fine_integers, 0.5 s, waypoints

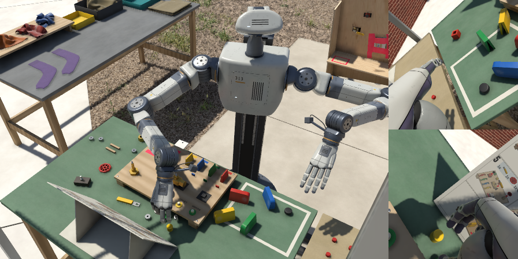R 676 -208 913, -1 0 -100, 99 11 -1, 42, tips 15 18 124, 24 75 126, 6 75 125, -10 40 66, -21 39 60. L 442 298 1007, 0 0 -100, -94 35 0, 96, tips 17 31 114, 27 -143 97, 4 -154 102, -18 -145 97, -38 -123 85. Base. Camera 1415 121 2013, -73 -21 -65, -26 97 -3
67619,-20812,91267,-20937,-23308,189,4191,1512,1830,12429,2415,7539,12589,603,7504,12537,-986,4034,6608,-2140,3897,5953,44240,29806,100710,-17920,25747,0,9600,1721,3061,11443,2659,-14322,9704,423,-15366,10184,-1801,-14511,9712,-3800,-12305,8488,0,0,0

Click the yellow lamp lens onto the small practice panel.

69257,-20232,88567,-20043,-24156,20,4187,1506,1936,12429,2363,7387,12590,600,7509,12533,-989,4038,6625,-2118,3897,5954,44222,29801,100719,-17923,25752,-14,9600,1754,3214,11352,2662,-14318,9709,419,-15364,10187,-1806,-14512,9710,-3805,-12356,8442,-3,-14,1
